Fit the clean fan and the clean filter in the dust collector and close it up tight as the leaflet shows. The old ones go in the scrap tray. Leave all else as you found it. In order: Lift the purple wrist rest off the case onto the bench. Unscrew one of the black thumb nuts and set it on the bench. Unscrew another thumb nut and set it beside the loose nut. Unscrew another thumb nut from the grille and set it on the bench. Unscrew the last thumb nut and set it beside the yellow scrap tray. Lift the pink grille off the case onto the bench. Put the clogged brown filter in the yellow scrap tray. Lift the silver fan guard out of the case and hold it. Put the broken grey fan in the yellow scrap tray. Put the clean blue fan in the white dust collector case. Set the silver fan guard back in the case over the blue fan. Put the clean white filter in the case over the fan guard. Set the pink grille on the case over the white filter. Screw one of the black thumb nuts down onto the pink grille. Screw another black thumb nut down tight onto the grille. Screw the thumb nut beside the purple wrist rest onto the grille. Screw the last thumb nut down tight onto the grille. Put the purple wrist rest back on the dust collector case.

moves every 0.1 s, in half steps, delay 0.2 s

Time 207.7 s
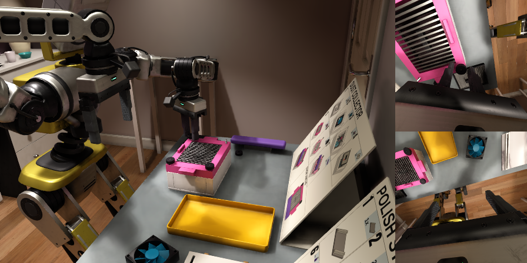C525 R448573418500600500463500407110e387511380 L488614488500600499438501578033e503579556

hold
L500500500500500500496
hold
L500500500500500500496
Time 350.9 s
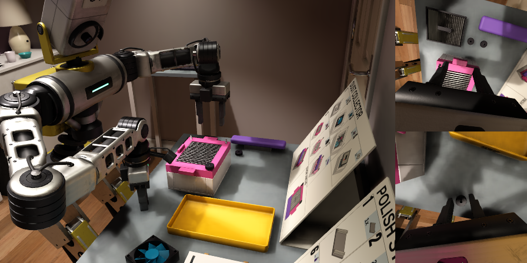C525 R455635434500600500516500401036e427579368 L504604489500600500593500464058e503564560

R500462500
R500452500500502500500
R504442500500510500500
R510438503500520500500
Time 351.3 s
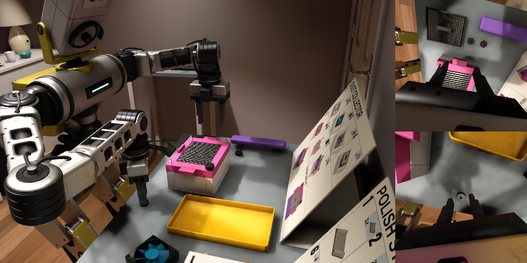C525 R455629434500600500516500401036e427577367 L504604489500600500593500464058e503564560

R511442504500530500500
R510446503500536500500
R510446503500538500500
R511448504500540500500
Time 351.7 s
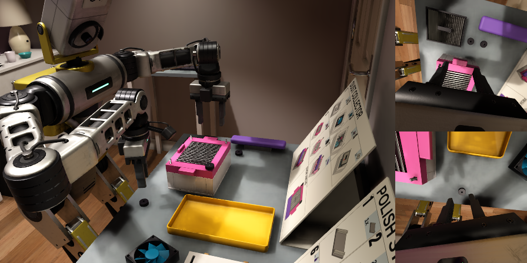C525 R457616434501600500498500400036e429570368 L504604489500600500593500464058e503564560

R516462504500540500500
R523476504500538500500
R526488503499538502500
R527494501500538500500e509486508
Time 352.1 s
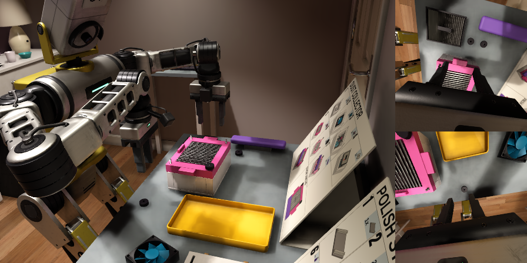C525 R460607435501600500469500405036e432564369 L504604489500600500593500464058e503564560

R524496502500538500500
R521494503500538500500
R523496504500538500500
R525498505500538500500
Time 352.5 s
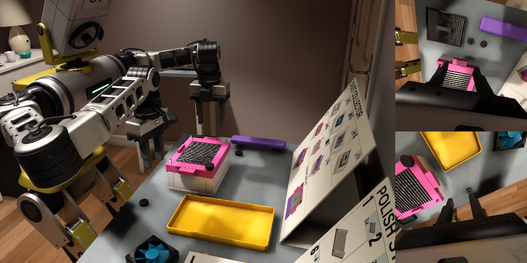C525 R466605436500600500443500418036e435562371 L504604489500600500593500464058e503565560

R526498503500538500500
R526496503501538498500
R526496503501538498500
R526496503500538500500
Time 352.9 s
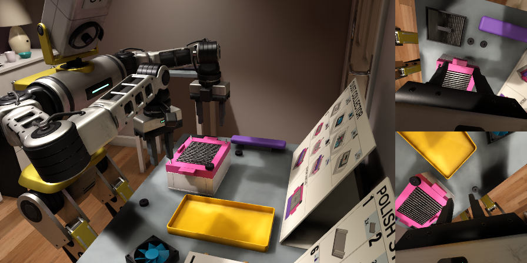C525 R471604436500600500421499438036e438561374 L504604489500600500593500464058e503565560

R526498503500538500500
R524498502500538500500
R523496504500538500500
R524496507500538500500
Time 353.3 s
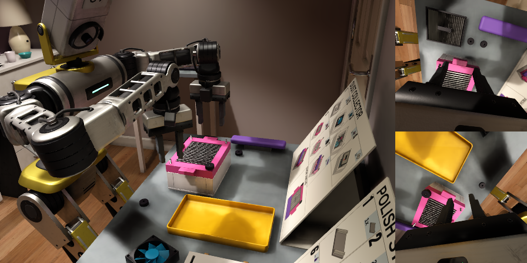C525 R477604437500600500407500464036e440560376 L504604489500600500593500464058e503565560

R524498507500538500500
R523500504500538500500
R522502506498538499500
R524502507499538497500
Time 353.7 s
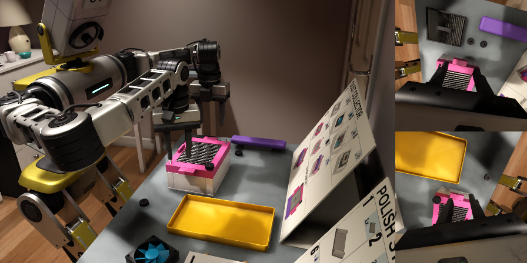C525 R482603438499600500400499492036e443559378 L504604489500600500593500464058e503565560

R524502507501538498500
R523504504500538500500
R523504504500538500500
R523504504500538500500
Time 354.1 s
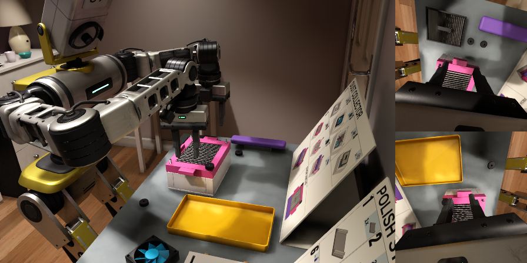C525 R487603439500600500402500521036e445559381 L504604489500600500593500464058e503565560

R523506504500538500500
R523506504500538500500
R525506505500538500500e509492512
R525506505501538498500
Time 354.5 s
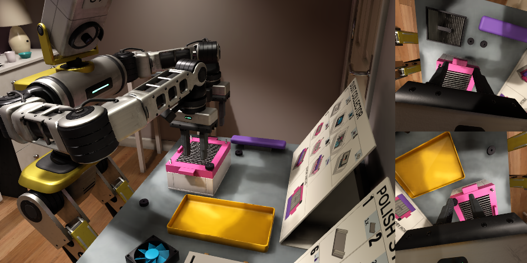C525 R492605440499600500413500549036e448559384 L504604489500600500593500464058e503565560

R522504506501538498500
R520506502500538500500
R517508503500538500500
R516512504500538500500
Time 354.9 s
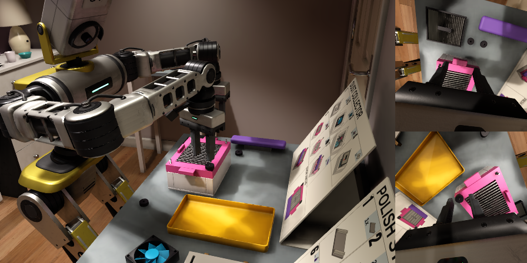C525 R497606441500600500430500572036e450558386 L504604489500600500593500464058e503564560

R511518501498532499500
R506522501498526499500
R502520501500520500500
R500516500500514500500
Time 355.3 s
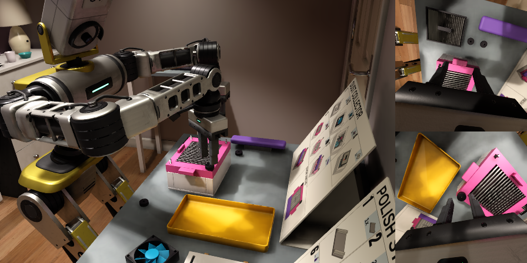C525 R500609442500600500451500587036e452558388 L504604489500600500593500464058e503564560

R500508500500508500500
R500502500
hold
hold
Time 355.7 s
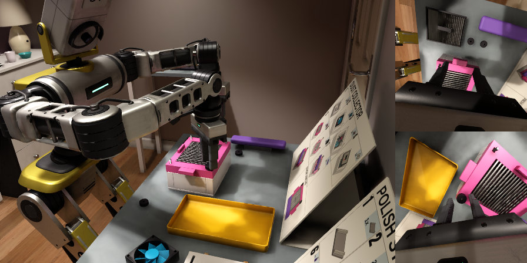C525 R500612442500600500460500592036e452560389 L504604489500600500593500464058e503564560

R500502500
R500504500
R500506500
R499506502
R500508500
R502510501
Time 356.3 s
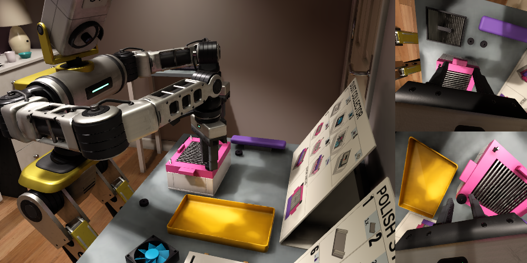C525 R500612442500600500460500592036e452560388 L504604489500600500593500464058e503564560

R501508498
R498506499501498498500
hold
hold
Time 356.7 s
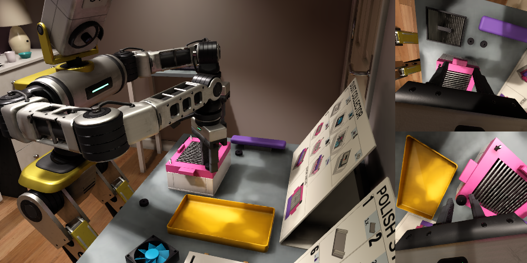C525 R500614442500600500460500592036e452561388 L504604489500600500593500464058e503564560

hold
R502500501
R501500503
R501500503
hold
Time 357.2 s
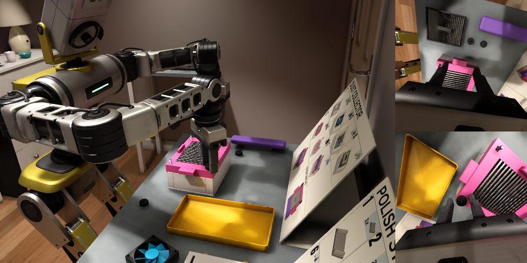C525 R500615442501600500459500591036e452562388 L504604489500600500593500464058e503564560

hold
R500500500500500500496
hold
R500500500500500500496
hold
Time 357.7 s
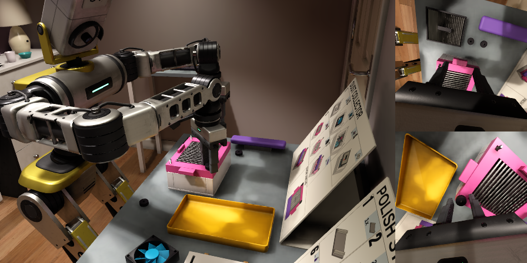C525 R500615442500600500459500591032e452562388 L504604489500600500593500464058e503564560

R500500500500500500496
hold
R500500500500500500496
hold
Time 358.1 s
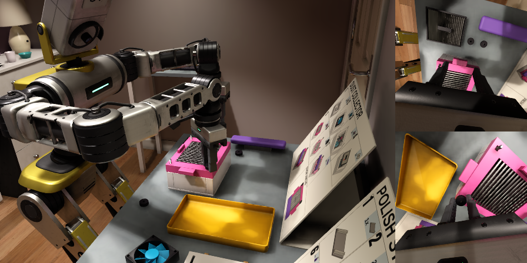C525 R500615442500600500459500591024e452562388 L504604489500600500593500464058e503564560

R500500500500500500496
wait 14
R500500500500494500500
R500500500500482500500
R500500500500472500500
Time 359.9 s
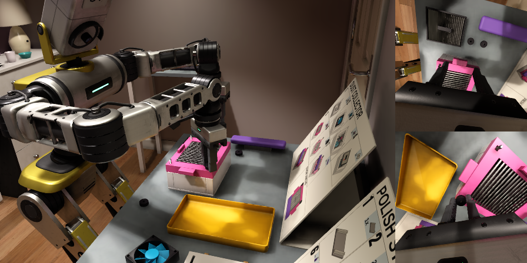C525 R500615442500600500459500591023e452562388 L504604489500600500593500464058e503564560

R500500500500468500500
R500500500500468500500
R500500500500470500500
R500500500500470500500
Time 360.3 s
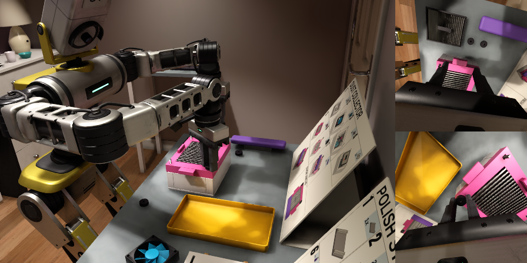C525 R500615442500600500441500581023e452562388 L504604489500600500593500464058e503564560

R500500500500468500500
R500500500500468500500
R500500500500470500500
R500500500500470500500
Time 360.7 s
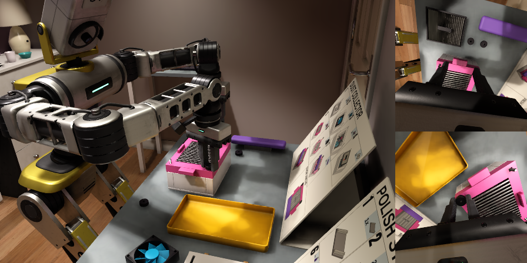C525 R500615442500600500424500564023e452562388 L504604489500600500593500464058e503564560

R500500500500470500500
R500500500500470500500
R500500500500470500500
R500500500500470500500
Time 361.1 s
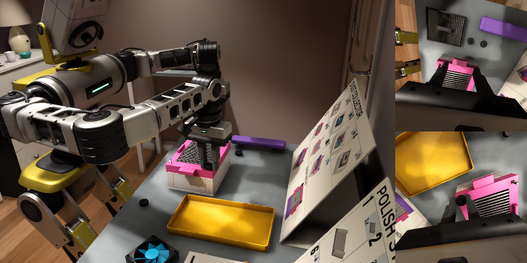C525 R500615442500600500411500545023e452562388 L504604489500600500593500464058e503564560

R500500500500470500500
R500500500500470500500
R500500500500470500500
R500500500500476500500
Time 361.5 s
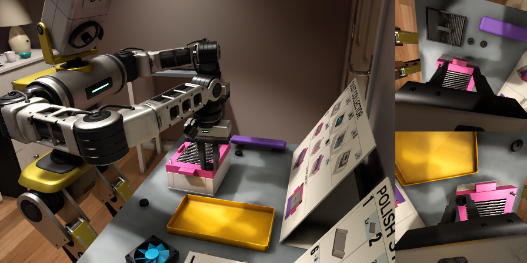C525 R500615442500600500403500524023e452563388 L504604489500600500593500464058e503564560

hold
hold
hold
R500500500500482500500
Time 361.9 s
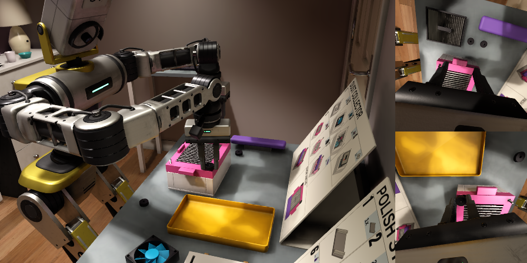C525 R500615442500600500401500510023e452563388 L504604489500600500593500464058e503564560

R500500500500454500500
R500500500500434500500
R500500500500426500500
R500500500500426500500
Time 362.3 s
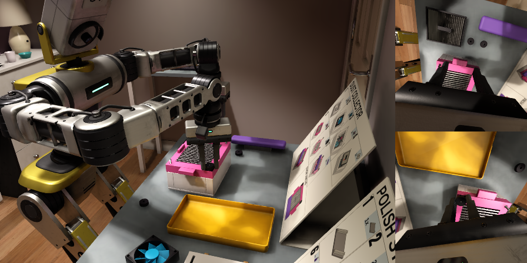C525 R500615442500600501401500488023e452563388 L504604489500600500593500464058e503564560

R500500500500426500500
R500500500500426500500
R500500500500426500500
R500500500500426500500
